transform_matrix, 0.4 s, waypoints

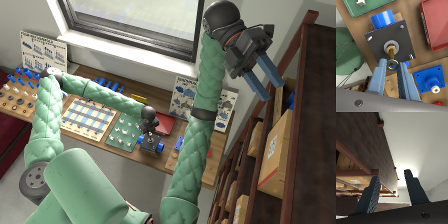R 422 -305 1091, -63 -76 -13, 4 -19 98, 40. L 619 141 194, 0 0 -100, 88 -47 0, 20. Base. Camera 46 -250 1482, 49 23 -84, 44 -90 1
right matrix: 0.774 0.036 -0.633 0.422 -0.616 -0.195 -0.764 -0.305 -0.151 0.980 -0.128 1.091; gripper: 0.040
left matrix: 0.474 0.880 0.002 0.619 0.880 -0.474 -0.002 0.141 -0.001 0.003 -1.000 0.194; gripper: 0.020
base: 0.000 0.000 0.000

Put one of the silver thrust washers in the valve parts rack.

right matrix: 0.774 0.036 -0.633 0.423 -0.615 -0.195 -0.764 -0.305 -0.151 0.980 -0.128 1.091
left matrix: 0.475 0.880 0.001 0.642 0.880 -0.475 0.000 0.081 0.001 0.001 -1.000 0.193; gripper: 0.014
